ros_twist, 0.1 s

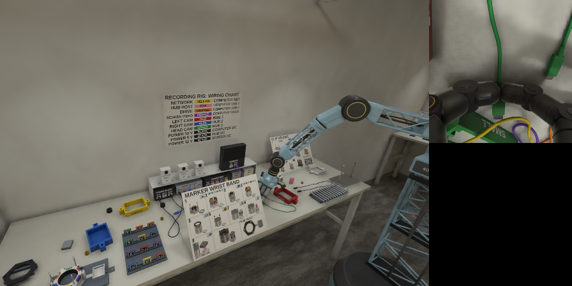R 657 -593 810, 13 -11 -98, 93 36 8, 0, tips 0 -13 158, 30 111 168, 0 8 160, -30 108 169. Base. Camera 1479 234 1636, -43 -81 -39, -89 45 5

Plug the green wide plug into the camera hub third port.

twist: {linear: {x: -0.026, y: 0.060, z: 0.007}, angular: {x: 0.00, y: 0.00, z: 0.00}}
gripper: {position: 0.001}
thumb: {thumb_x: 0.000, thumb_y: 0.000, thumb_z: 0.000}
index: {index_x: 0.000, index_y: 0.000, index_z: 0.000}
middle: {middle_x: 0.000, middle_y: 0.000, middle_z: 0.000}
ring: {ring_x: 0.000, ring_y: 0.000, ring_z: 0.000}
cmd_vel: {linear: {x: 0.000, y: 0.000}, angular: {z: 0.00}}
